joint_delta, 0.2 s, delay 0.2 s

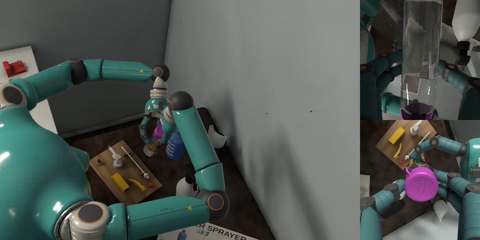R joints 97 51 -54 106 98 -91 27, 447 -43 1020, 0 25 -97, 65 74 19, 41, tips 0 -29 145, 12 29 147, -12 30 146. L joints 75 35 -44 75 -63 89 23, 449 -18 934, -50 -66 -56, 84 -52 -14, 47, tips 0 33 145, 12 -32 147, -12 -30 147. Torso joints 446. Base. Camera -138 -643 2300, 42 39 -82, 78 -62 11

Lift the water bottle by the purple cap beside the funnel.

R493498520501494487024485t500531487i500474492m500474492 L501503502506500500501485t500469489i500528491m500527491 T499 B500500500
